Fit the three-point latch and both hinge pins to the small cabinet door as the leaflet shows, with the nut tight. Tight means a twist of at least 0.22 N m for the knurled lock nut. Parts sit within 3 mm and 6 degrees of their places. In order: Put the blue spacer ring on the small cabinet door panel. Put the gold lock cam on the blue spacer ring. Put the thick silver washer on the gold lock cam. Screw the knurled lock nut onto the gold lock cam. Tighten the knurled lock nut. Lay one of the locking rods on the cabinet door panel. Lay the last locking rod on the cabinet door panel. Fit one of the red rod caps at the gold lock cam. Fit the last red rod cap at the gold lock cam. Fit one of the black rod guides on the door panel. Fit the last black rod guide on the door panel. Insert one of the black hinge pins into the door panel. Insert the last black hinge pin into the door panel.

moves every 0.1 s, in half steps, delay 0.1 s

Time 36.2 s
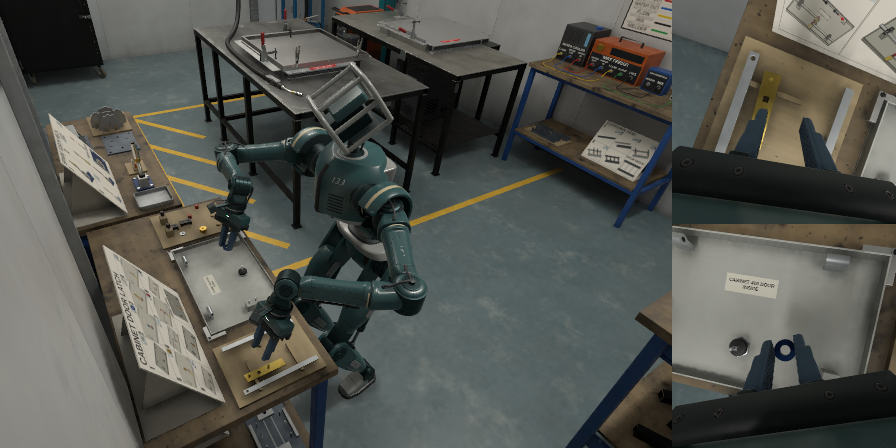C538 R424745525476592468419499558024e412708612 L465748428468591474437500578040e558701441

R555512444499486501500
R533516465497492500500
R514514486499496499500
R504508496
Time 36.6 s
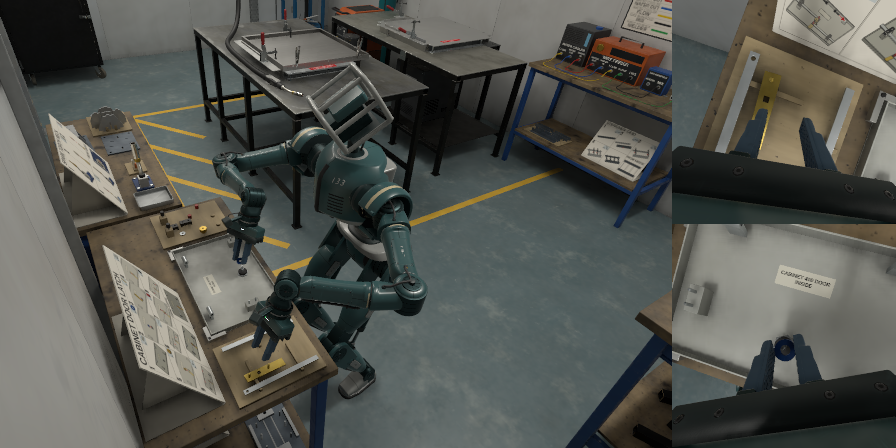C538 R436748513478591465413499550024e414710598 L465748428468591474437500578040e558701441

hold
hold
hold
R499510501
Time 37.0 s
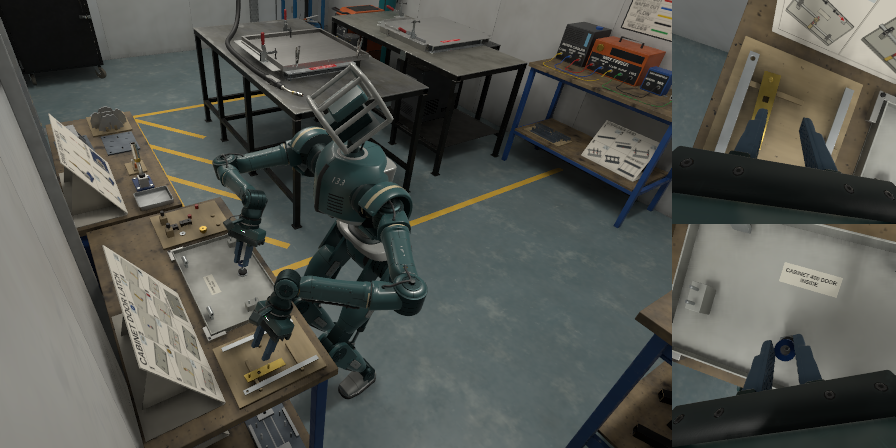C538 R437749512479591465413499549024e414711598 L465748428468591474437500578040e558701441

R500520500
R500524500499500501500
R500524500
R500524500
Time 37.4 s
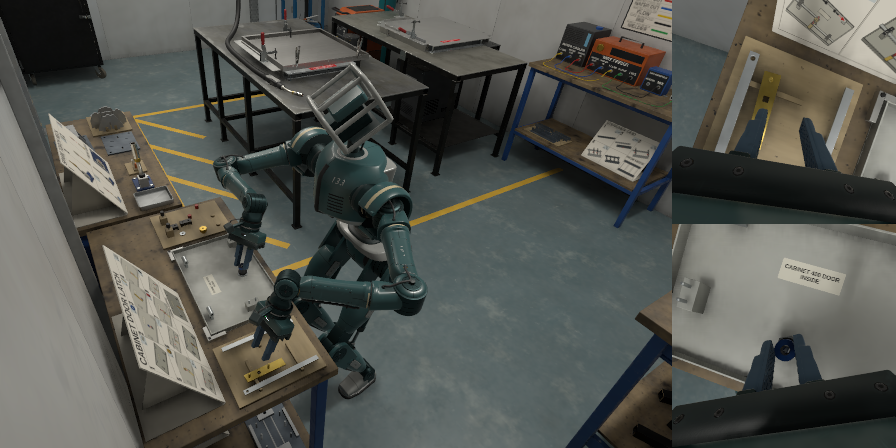C538 R437753513478591464413499549024e415712598 L465748428468591474437500578040e558701441

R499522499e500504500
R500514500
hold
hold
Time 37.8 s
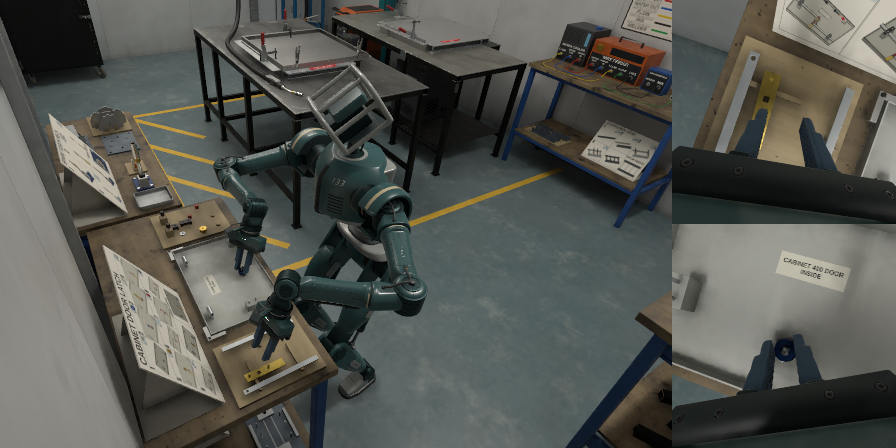C538 R437757512478591464413498549024e415714599 L465748428468591474437500578040e558702441

hold
R500502500500500500510 L514500492500500500492
R500502500500500500509 L529500484500502500500
R500500500 L534500481500508500500
L530500485500514500500
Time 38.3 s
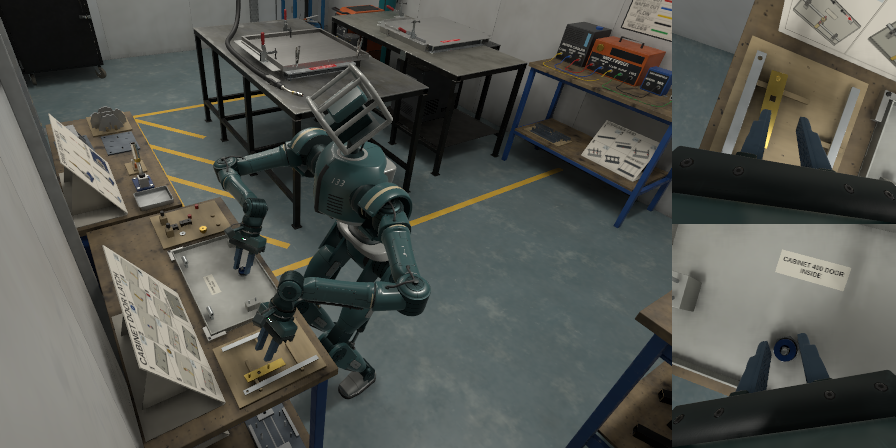C538 R437757513478591464413498549033e415714599 L468748426468591474438500578032e561702441

L519500490
L506500497500504500500
hold
hold
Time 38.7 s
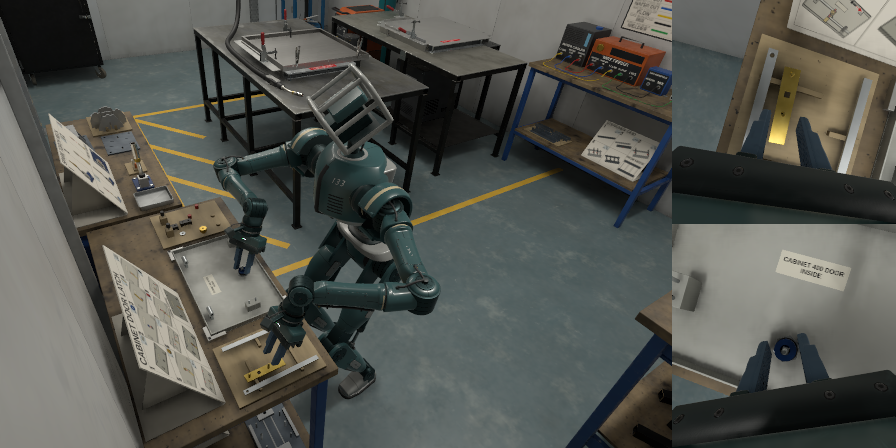C538 R437757513478591464413498549033e415714599 L472748424466591476443500582032e566701442

R497478503501500499495 L499512499
R489456508501502499500 L497526497
R464450529500508500500 L494536497
R440456550500514500500 L493540496501498501500
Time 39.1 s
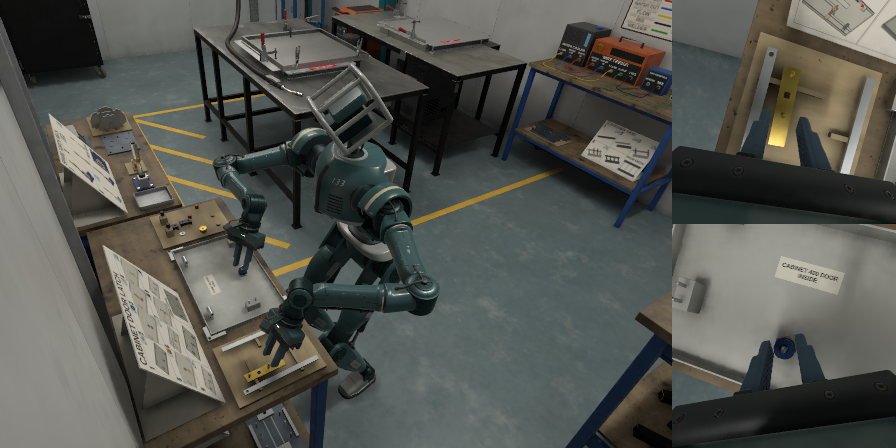C538 R436752513478591465413499550028e414711599 L472750424466591476443500582032e566702442

R422470564501518499500 L494534497
R415486568501518499500 L497526497e500500500
R414494569503518500500 L499514499
R412498570501518501500
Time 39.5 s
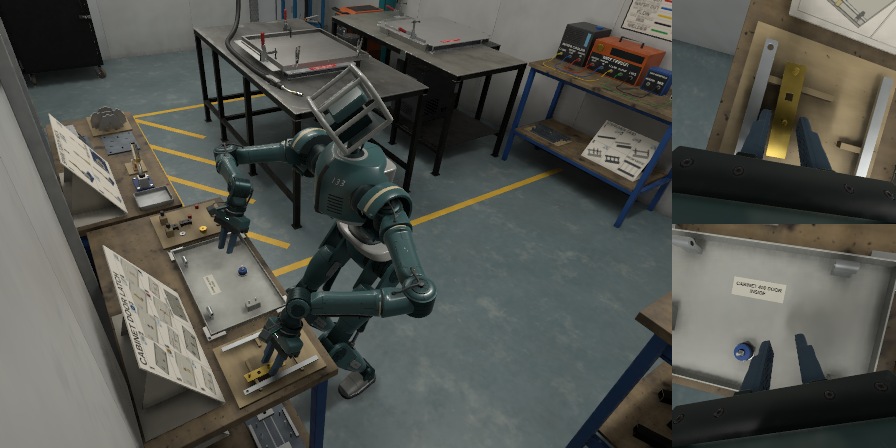C538 R420745526475591468420499560028e412708614 L471758423466591477442499582032e565704442

R412502570500518500500 L500502500
R414500569500518500500
R414500569500518500500
R412500570501518501500
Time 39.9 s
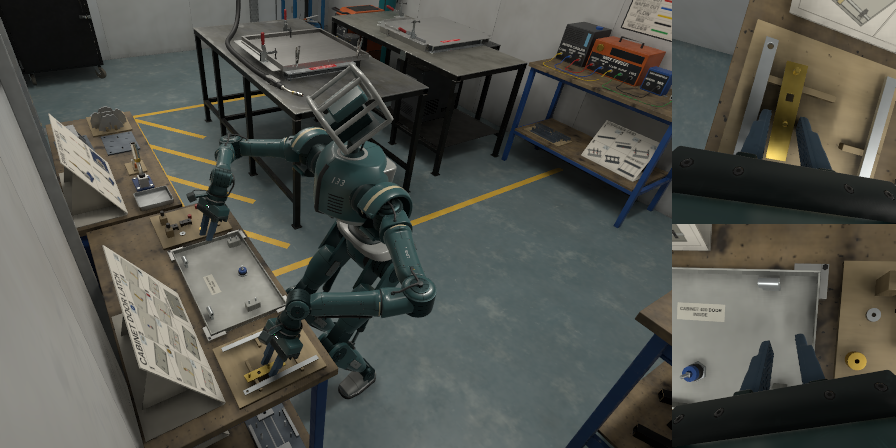C538 R401745542471591472429499570028e414707631 L471758423466591477442499582032e564703442

R414502569501518501500
R420506564500516500500
R437510547499512501500
R458514529499508501500
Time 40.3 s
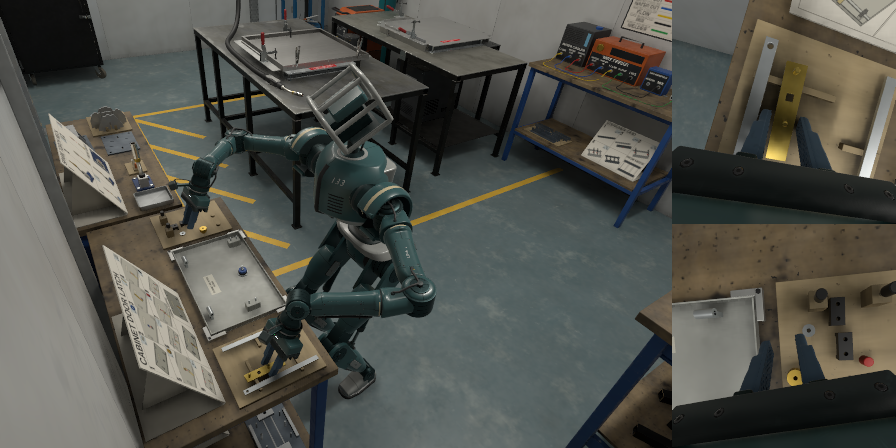C538 R383746557468592476438499579028e417706642 L471758423466591477442499582032e564703442

R480510514
R494504506501502501500
R500500500
hold
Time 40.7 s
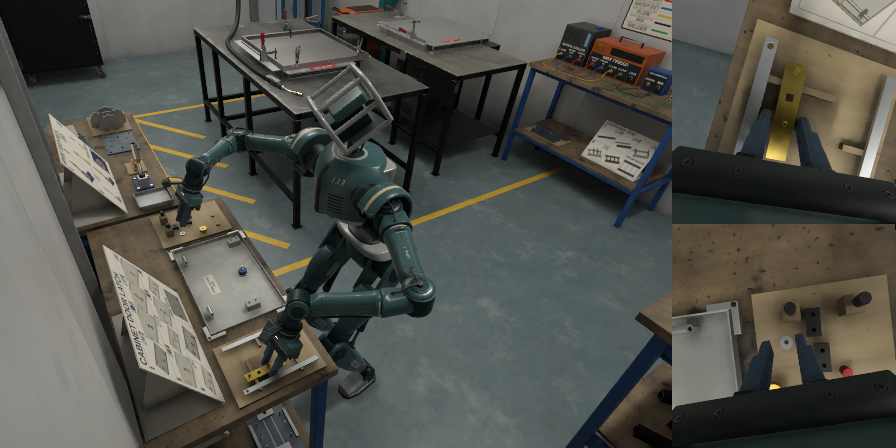C538 R377748561466591477441499581028e418707644 L471758423466591477442499582032e564703442

hold
hold
L500500500500500500468
hold
hold
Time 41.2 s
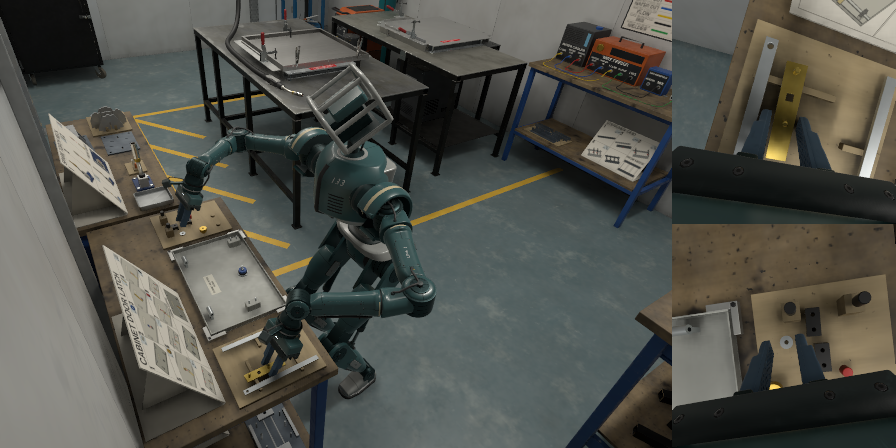C538 R377747561466591477442498581028e418707644 L471758423466591477442499582027e564703442

hold
L499488501
L499466504
L492448524500502500500
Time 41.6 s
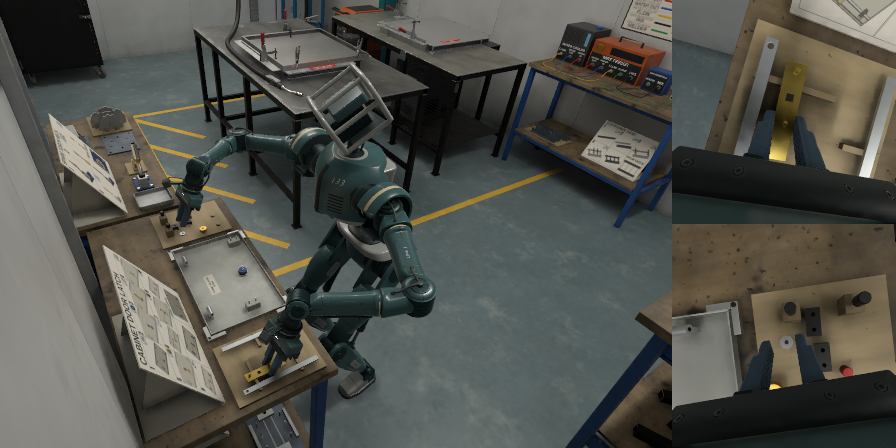C538 R377747561466591477441498581028e418707644 L471758423466591477442499582023e564703442

L486442555500502497500
L477454583501502496500
L473474598
L471488606503502497500e449492496
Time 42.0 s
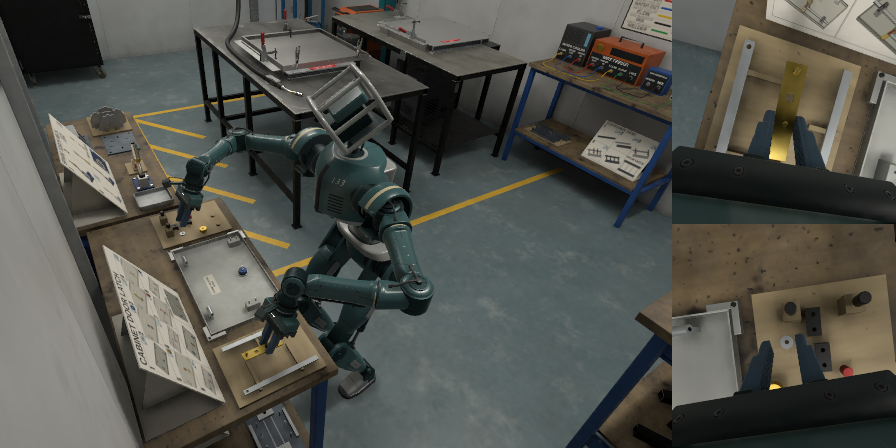C538 R377747561466591477441498581028e418707644 L468747434467592477444500583023e561701441

Re500492503 L472496607503504497500
L472498607503504497500
L472500607503502497500
L470500607503502497500
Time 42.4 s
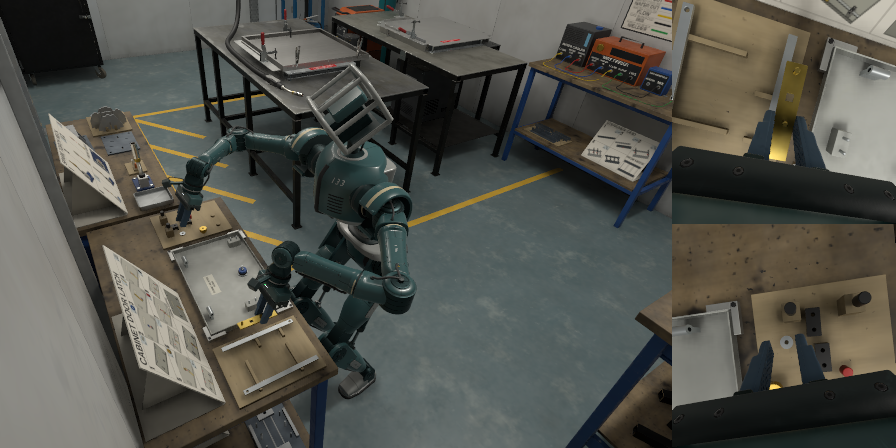C538 R377747561466591477442498581028e418706644 L462745457468593479445500584023e549700441

L470500607503502497500
L472500607501502496500
L472500607501504496500
L472500607503504497500
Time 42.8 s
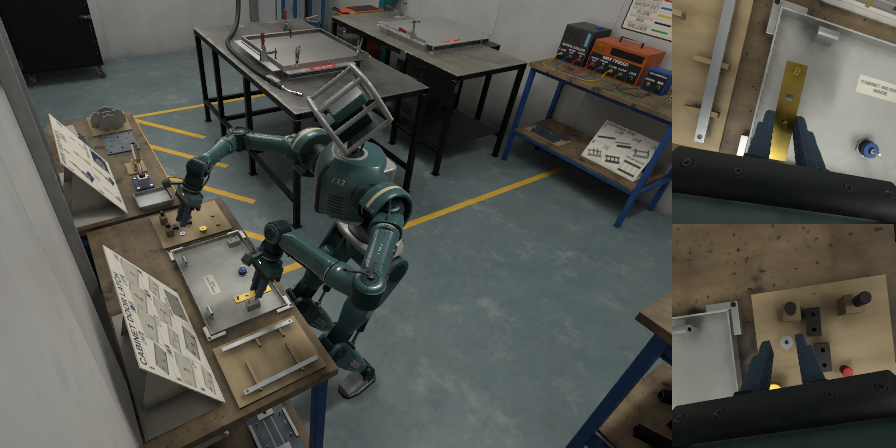C538 R377747561466591477442498581028e418706644 L455745481471594481446500584023e530701444

L472500607503502497500e412494541
L474502606503502497500
L473506604503504497500
L477512589
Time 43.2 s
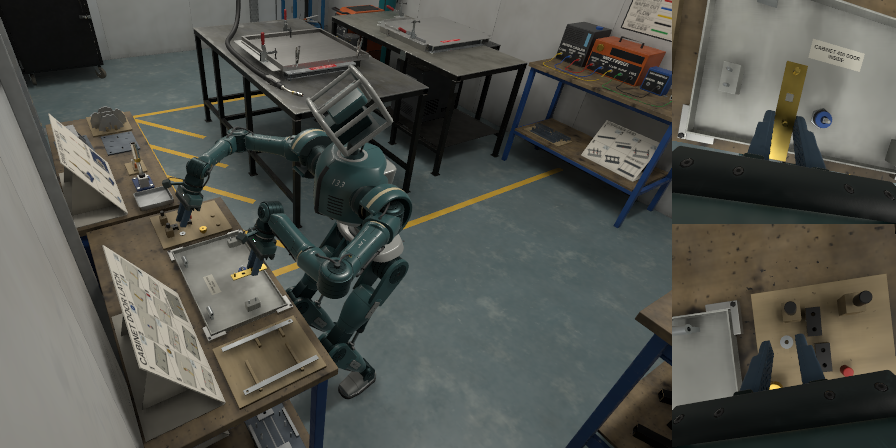C538 R377748561466591477442498581028e418707644 L449746504473595483448501585023e509700453

L486520558501502499500
R500500500 L494520528
L497514508
L499508501
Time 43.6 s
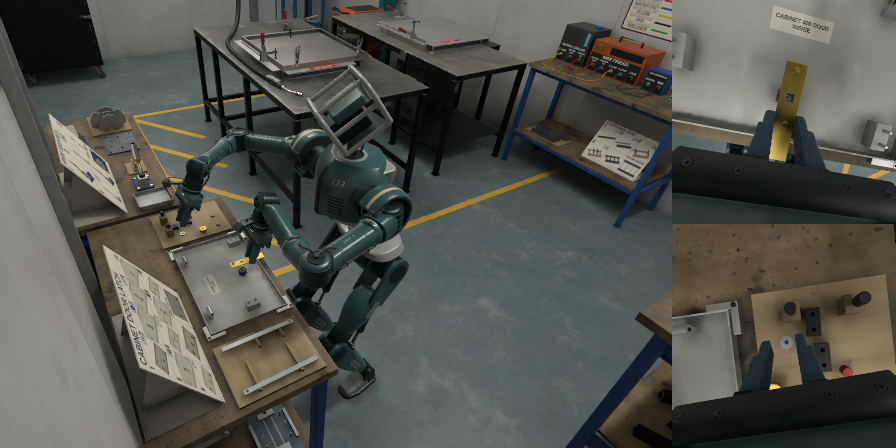C538 R377747561466591477441498581028e418707644 L446749517474595484449500586023e499702462

hold
hold
hold
L501506499
L501516499
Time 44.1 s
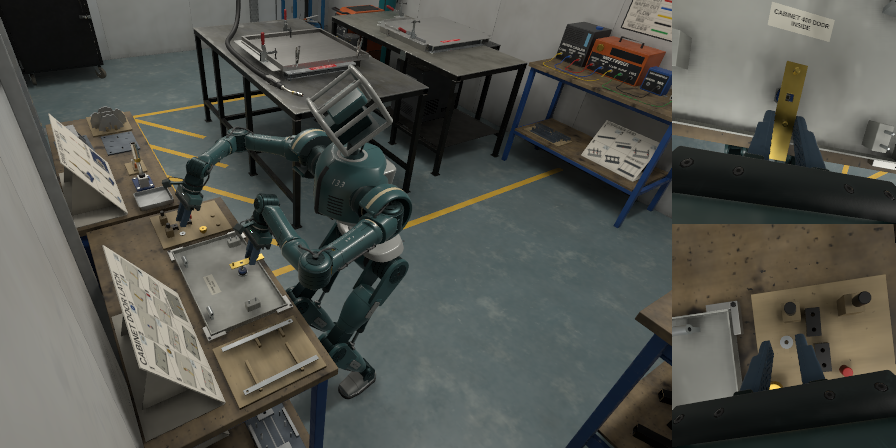C538 R377747561466591477441498581028e418707644 L446750518474595484449500586023e499703462

L501520499
L499520499
L500518500
L500518500
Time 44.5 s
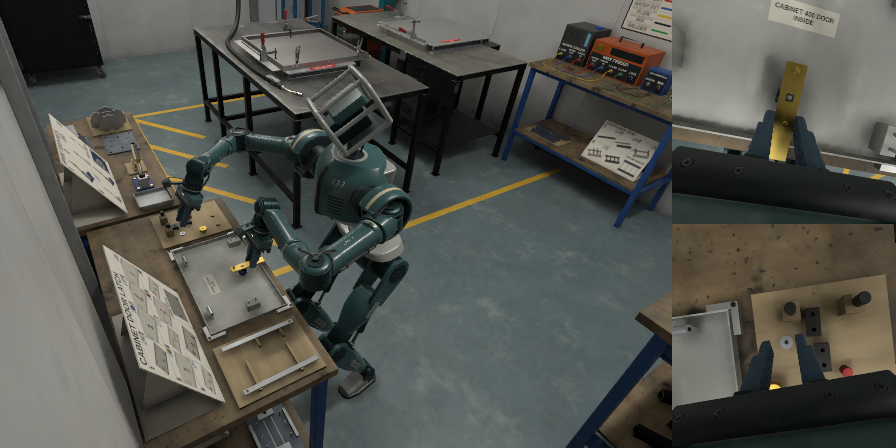C538 R377747561466591477441498581028e418707644 L446754517474595485449500586023e499705462

hold
hold
L500500500
hold
R500502500 L500500500499500499510
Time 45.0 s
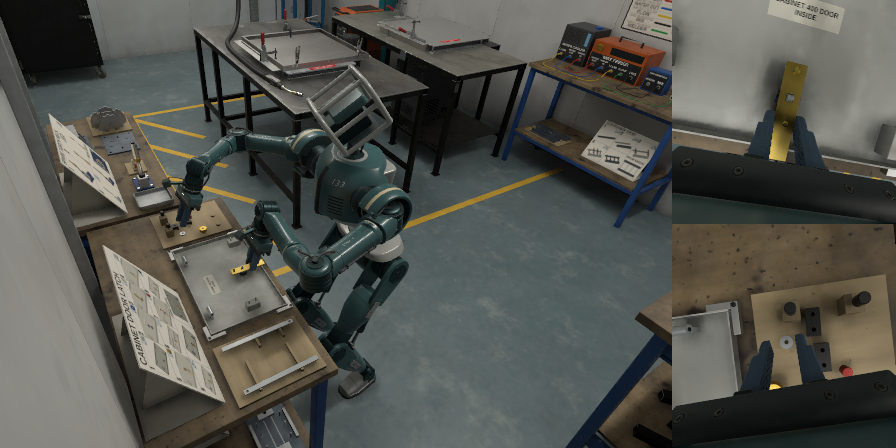C538 R377747561466591477441498581028e418707644 L446756517474595485449500586023e499706462

R499512499 L500500500499500499508
R497526497
R494536497
R493540496499500499500
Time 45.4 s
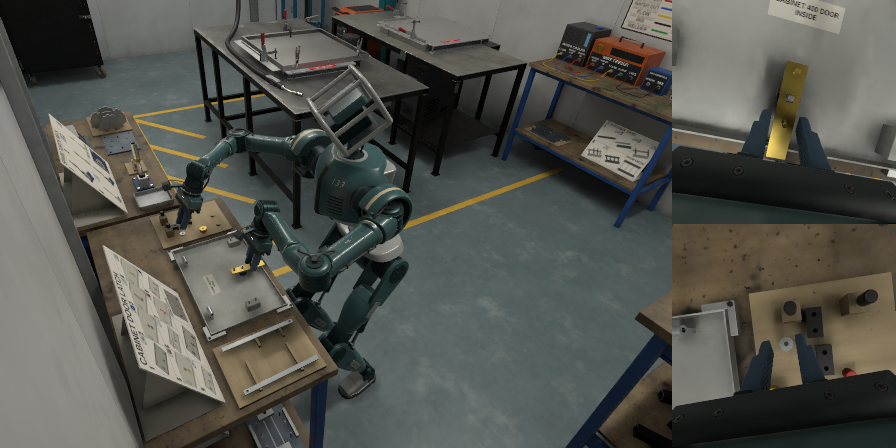C538 R377751560466591477441498581028e418707644 L446756517474595484449501586031e499706462

R494536497
R497528497
R499514499
hold
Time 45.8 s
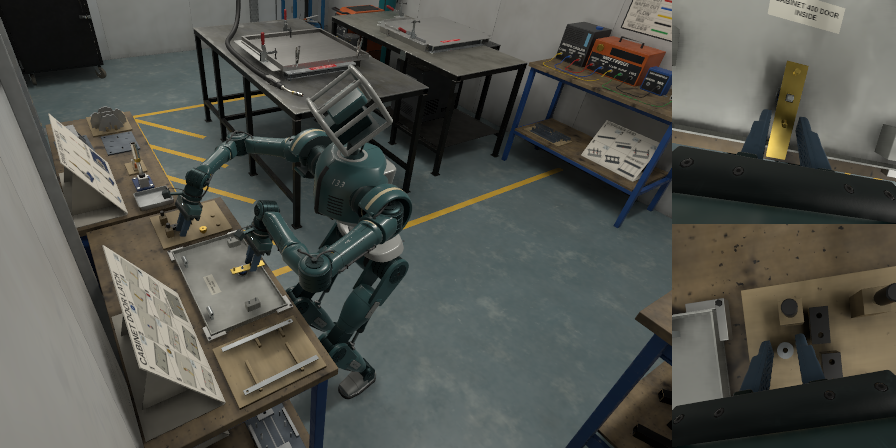C538 R376758560466591477441499581028e418710643 L446756517474595484449501586031e499706462

hold
R500500500500500500472
hold
hold
hold
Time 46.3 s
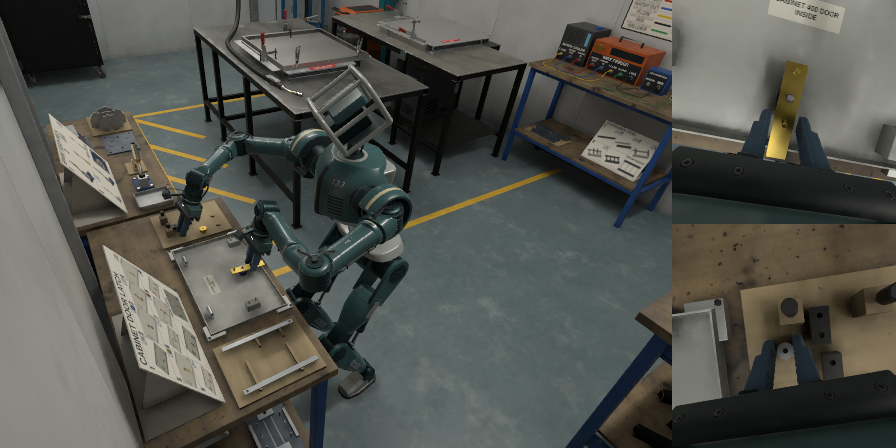C538 R375758560466591477441499581020e418710643 L446756517474595484449501586031e499706462

R500496500 L500496500
R504480501 L501480496
R511462500 L503460489
R531448486500496500500 L511452459500500503500
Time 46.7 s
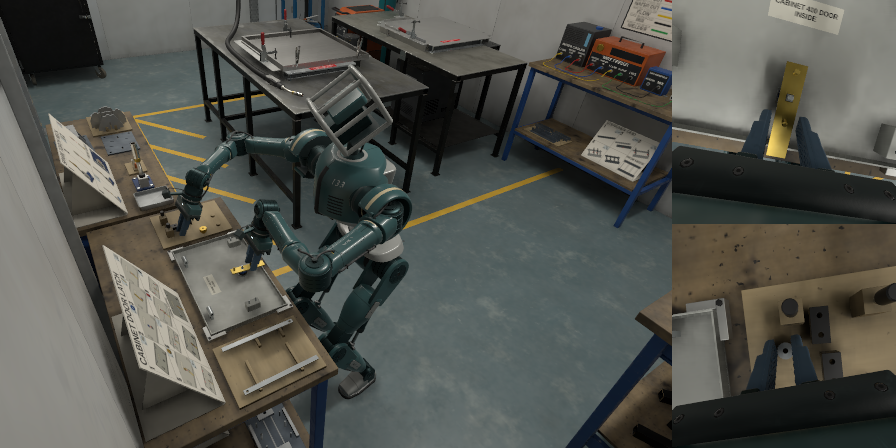C538 R376757560466591477441499581019e418710643 L446755517474595484449501586031e499705462

R553446468500492500500 L520454428
R570458452503490500500 L527470407500498503500
R576476443501490499500 L529484400
R578492439500490500500 L527496399499500501500
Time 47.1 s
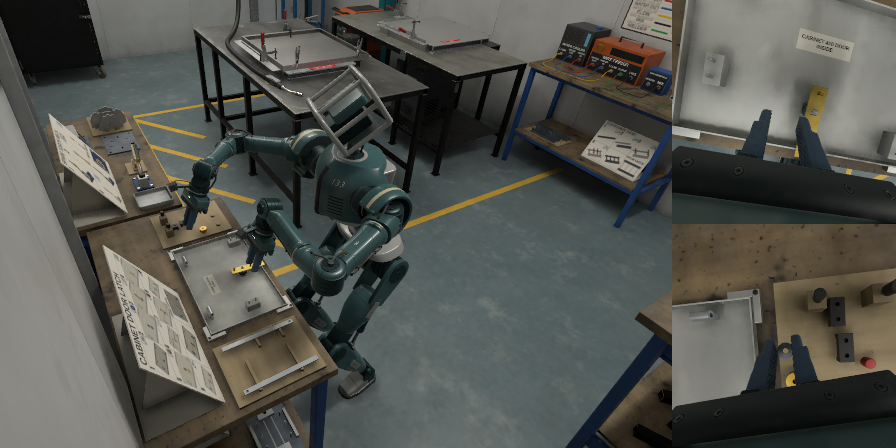C538 R386746554467591476438498578019e417707640 L450746503472595484449500586031e510701453

R578498436500490500500e484496446 L529500397497500503500
R578500436500492500500 L529500397
R578500436499490499500 L529500397497500503500
R578500436499490499500 L529500397e587494480
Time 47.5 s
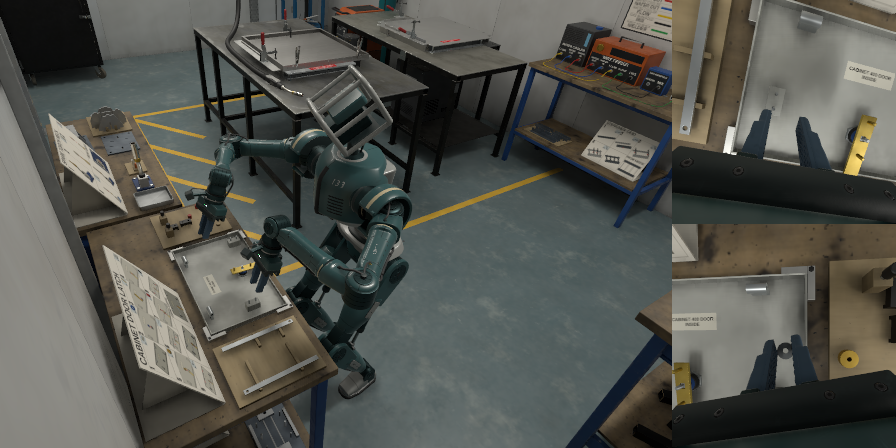C538 R403745540469591473432498574019e413707628 L456745481471594483449500586031e530701444

R578502436501490499500 L529500397497498503500
R578502436500490500500 L529500397
R578502436500490500500 L529500397
R575504439500490500500 L529500397497500503500
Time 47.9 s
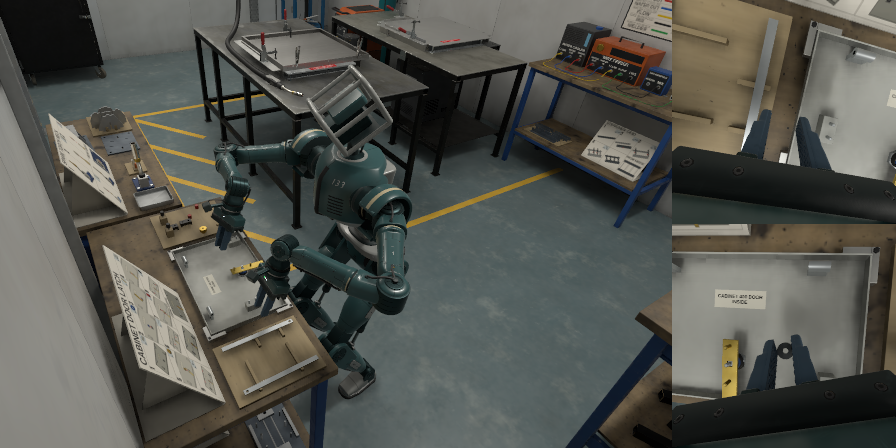C538 R420745526471591471427499568019e412708611 L462745459469593481448500586031e549701441

R570508443500492500500 L529500397
R552514459499494499500 L530500399497500503500
R529518475499496499500 L529502400
R512514489 L527504402499498501500
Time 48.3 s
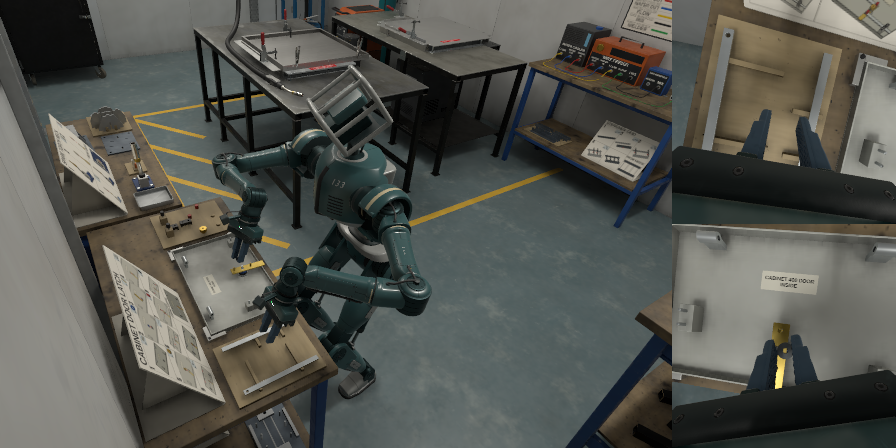C538 R435747514473591469423498564019e414709596 L469745436467592480449500586031e561701441

R503508497 L526506406499498504500
L520510428
L511514456e506494500
R500500500 L503508480e500494500
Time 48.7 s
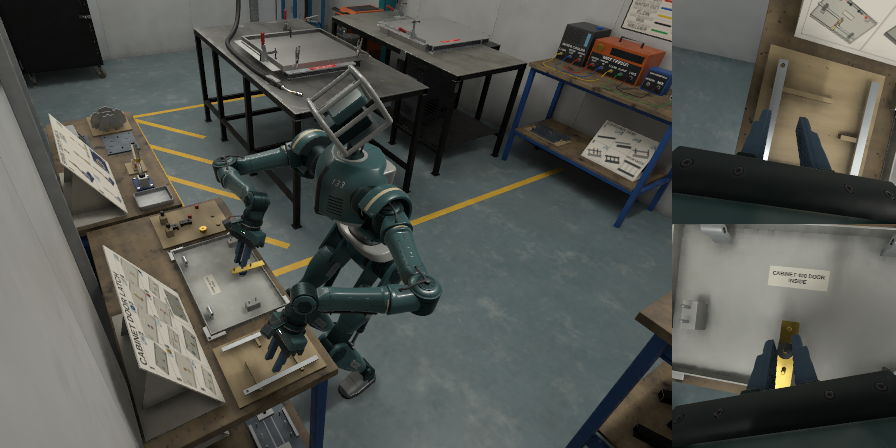C538 R436749512473591469423499563019e415711594 L474747417465592480448499585031e567702442

L502502493
hold
hold
hold
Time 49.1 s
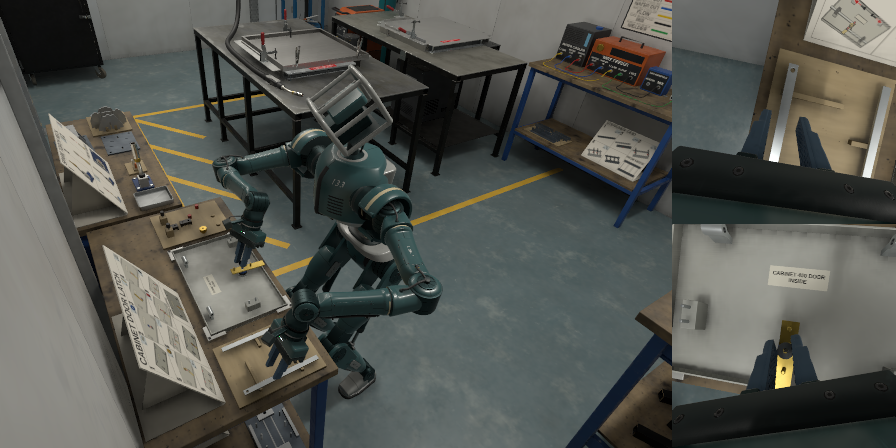C538 R436749512473591469423499563019e415711594 L475748414465591479448500585031e567701442

hold
R500506500
R501514501500500503500
R501518501
R500516500500500500500
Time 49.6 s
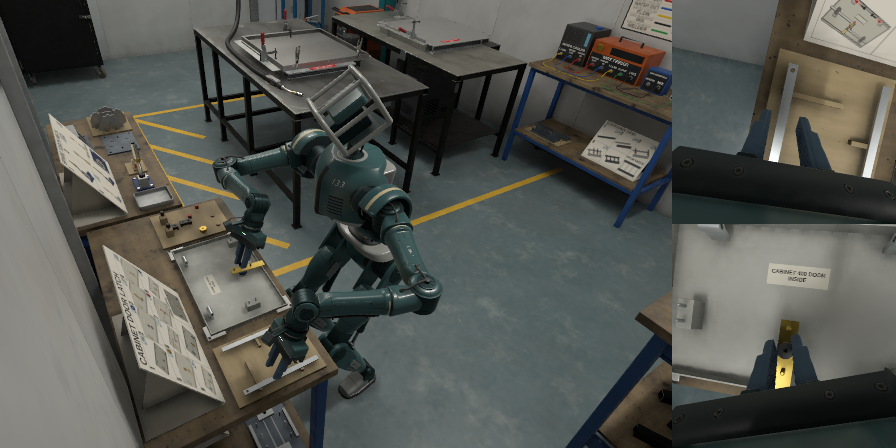C538 R436751513472591469423498563019e415711594 L475748414465591479448500585031e567701442

R500516500
R500514500
R500508500
hold
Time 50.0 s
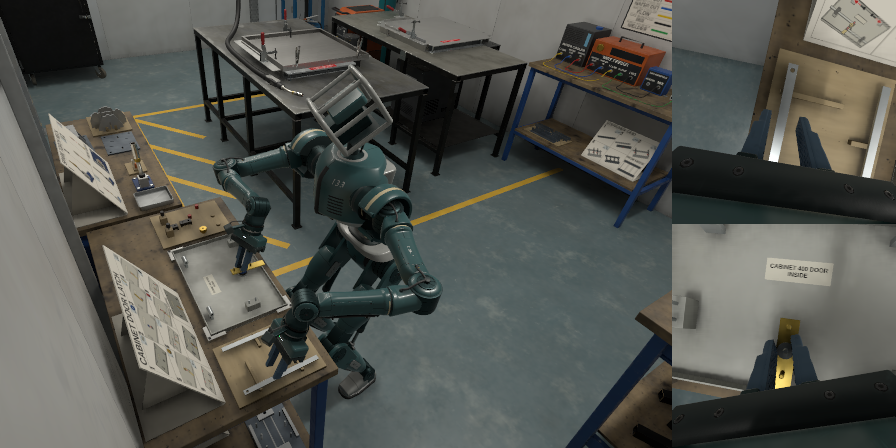C538 R436754513473591469423498563019e415713595 L475748415465591479448500585031e567701442

hold
R500502500500500500522
hold
hold
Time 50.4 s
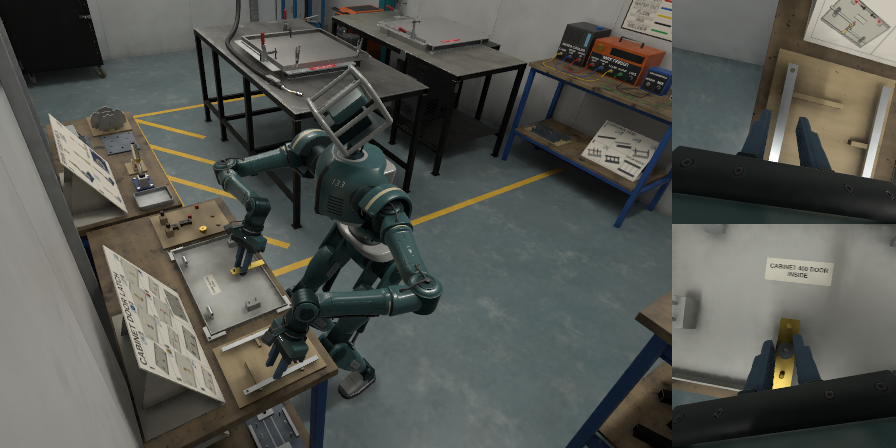C538 R436754513473591469423498563027e415713595 L475748415465591479448500585031e567701442

hold
hold
hold
R497488503
R494468508501500499500
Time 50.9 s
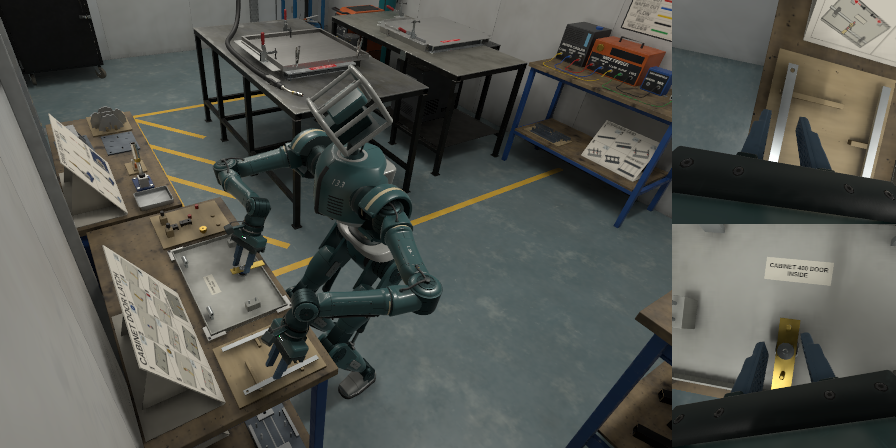C538 R436754513473591469423498563041e415713595 L475748415465591479448500585031e567701442

R478458526504500496500
R455462554510502490500
R438472577516502488500
R432486585516502488500
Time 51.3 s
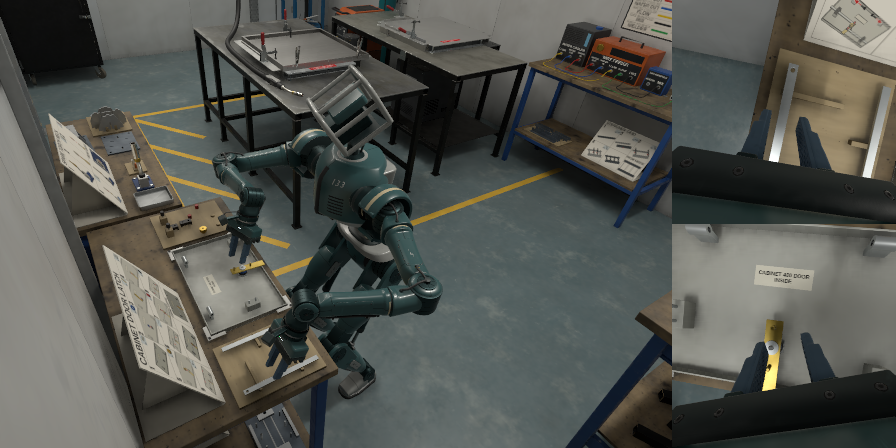C538 R431747519476593473423499564041e413709601 L475748414465591479448500585031e567701442

R430496586514502486500
R429500585516502485500
R429500585517502486500
R429500585516502488500
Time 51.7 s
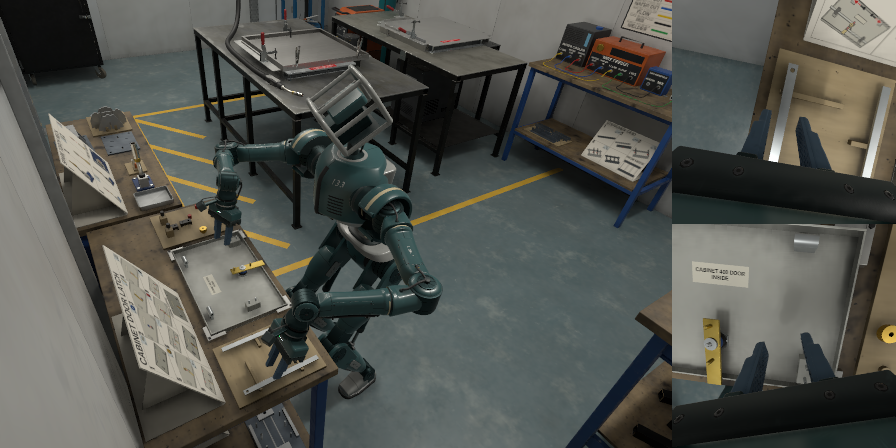C538 R416745538486598484424500565041e412707619 L475748415465591479448500585031e567701442

R431502584516502488500e507486554
R431504584516502488500
R441506571514502489500
R459510550510502493500
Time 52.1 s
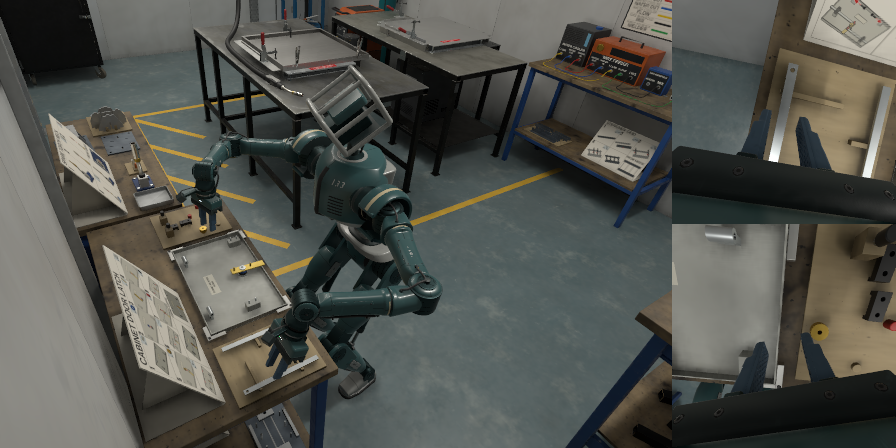C538 R401745556496600496425500566041e414705631 L475748414465591479448500585031e567702442

R478512529507502496500
hold
R499502501
hold
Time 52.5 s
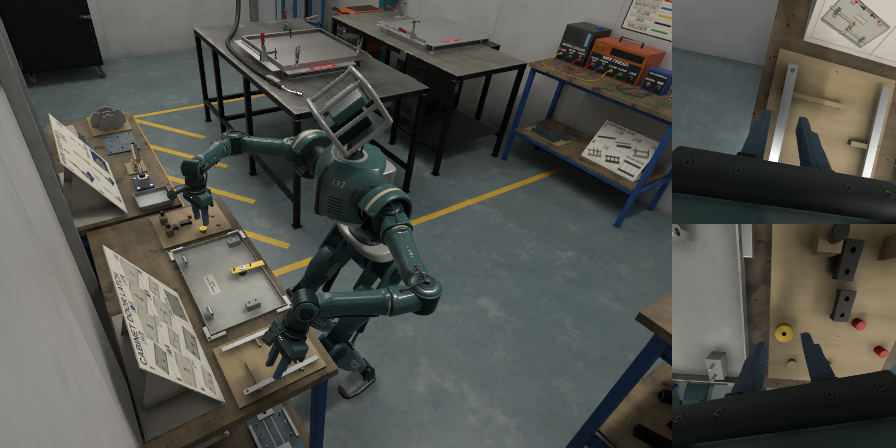C538 R395747564501600501425500567041e415705634 L475748415465591479448500585031e567702442

hold
hold
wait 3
R501518499e503498503 Le500490497
R500538500
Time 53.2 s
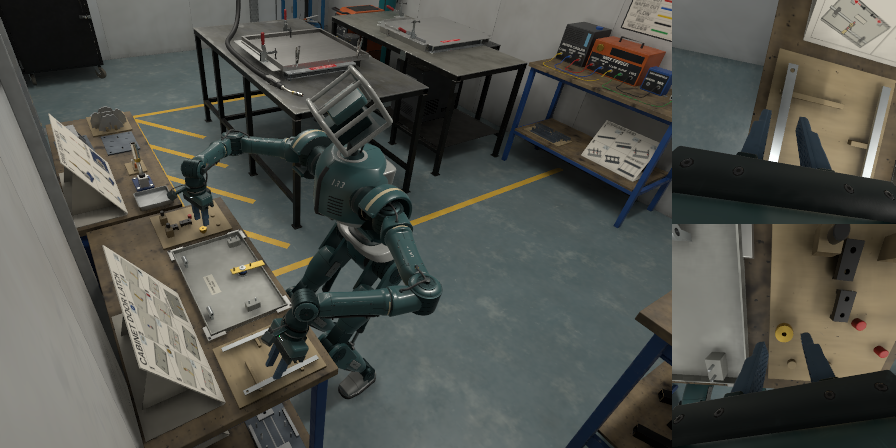C538 R395747564500600501425499567041e414705634 L475748415465591479448500585031e567702442

R500546500
R500540500
R500522500
hold
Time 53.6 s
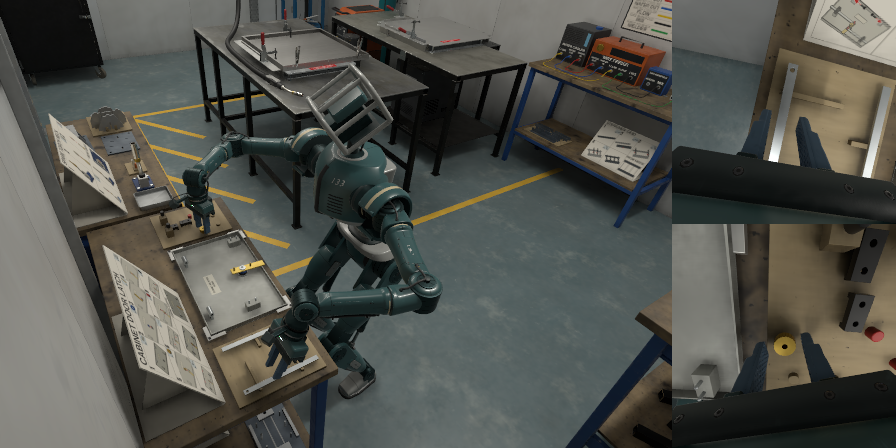C538 R395756564500600501425499566041e415707635 L475748415465591479448500585031e567700442

hold
hold
R500500500500498500460
hold
hold
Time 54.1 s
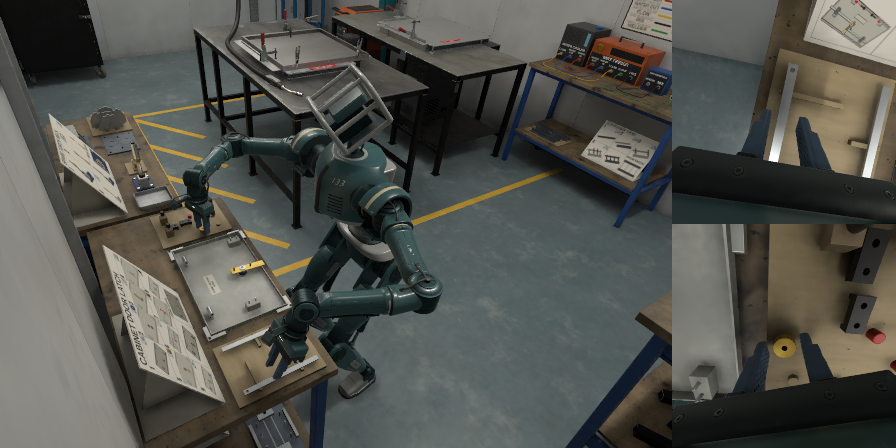C538 R395756564500600501425499566038e415708635 L475748415465591479448500585031e567700442

hold
hold
hold
R501490499
R503470497500498500500
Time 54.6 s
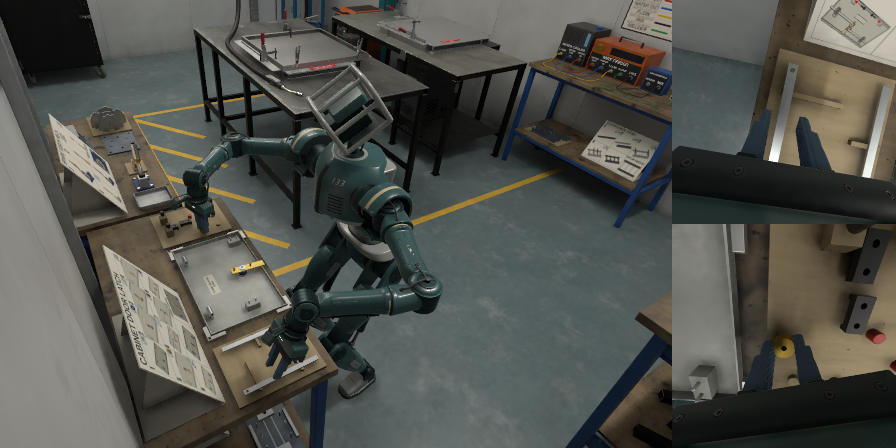C538 R395756564500600501425499566024e415708635 L475748415465591479448500585031e567700442

R510458487500490500500
R522458474500476500500
R532466464500466500500
R538476458500464500500
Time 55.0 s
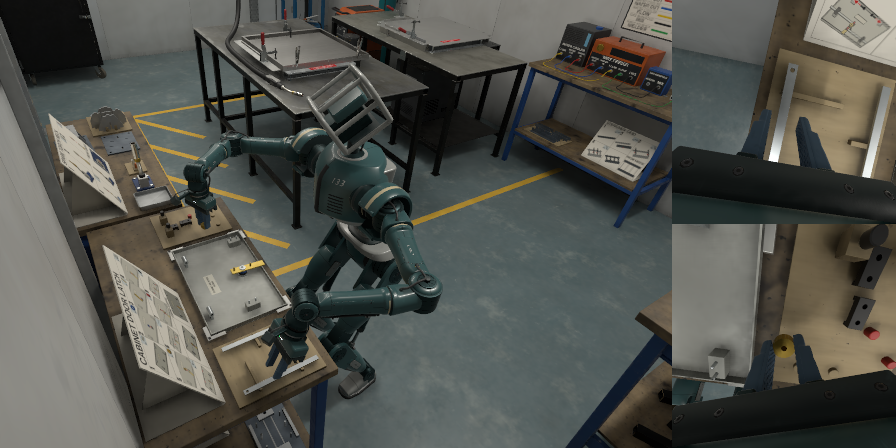C538 R398748560500600501417499556024e414705632 L475748415465591479448500585031e567700442

R542486454500464500500
R541492453500464500500
R541496453500464500500
R543498453500464500500
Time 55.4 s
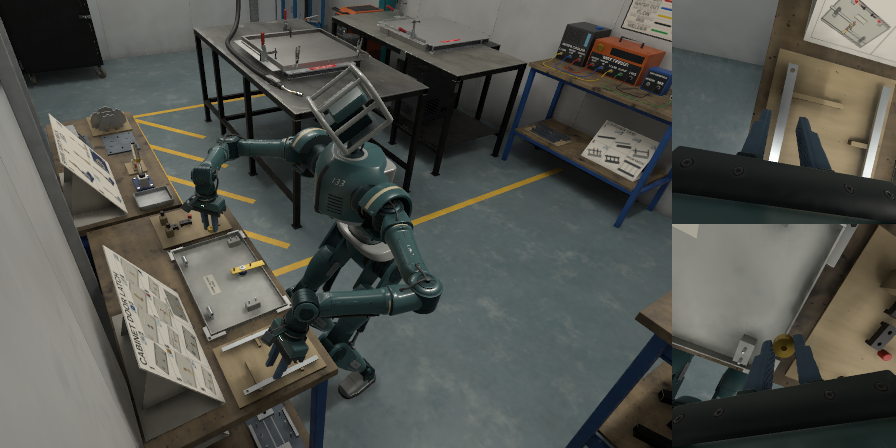C538 R407745550500600501405499531024e412704624 L475748415465591479448500585031e567700442

R543500453500464500500
R541500453499464499500
R541500453499466499500
R542500451500466500500
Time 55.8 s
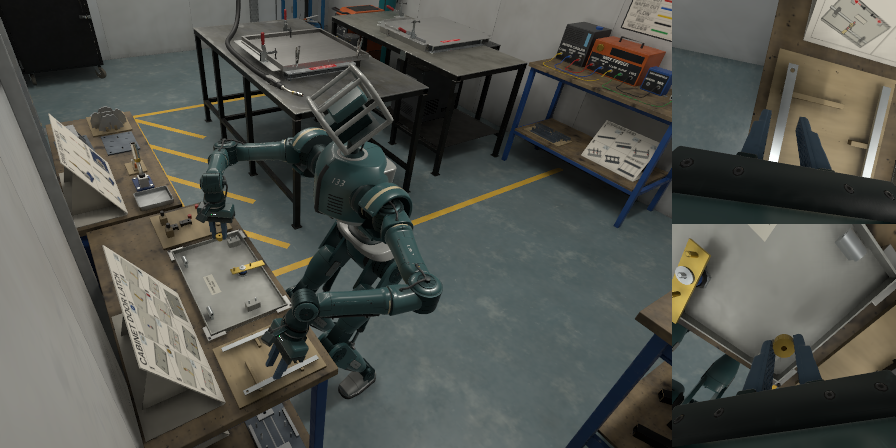C538 R416745539500600501400500504024e412705613 L475748415465591479448500585031e567700442

R542500451500464500500
R541500453500464500500
R542500454500464500500
R543500453499464501500
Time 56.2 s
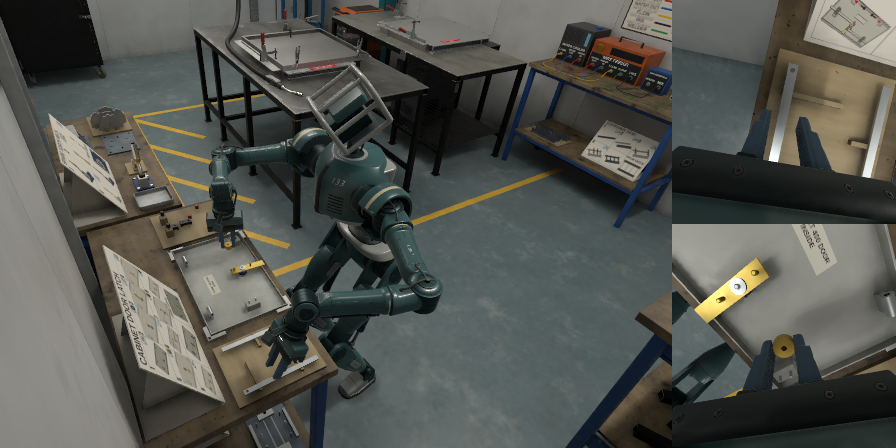C538 R426745529500600502403500477024e413704602 L475748415465591479448500585031e567700442

R542502451497464500500
R541502453499464499500
R536504457500470500500
R530506465500478500500
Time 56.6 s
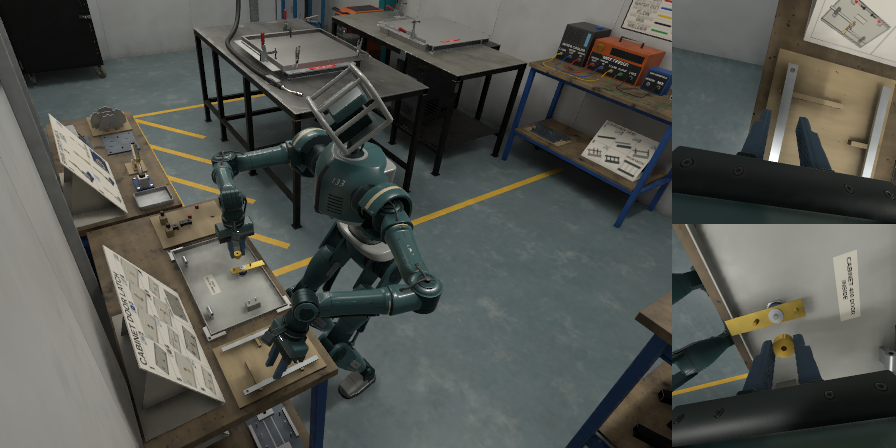C538 R435746518500600501412500452024e415704590 L475748415465591479448500585031e567700442

R520508478500466500500
R509504492500436500500
R501500499500416500500
R500498500500410500500
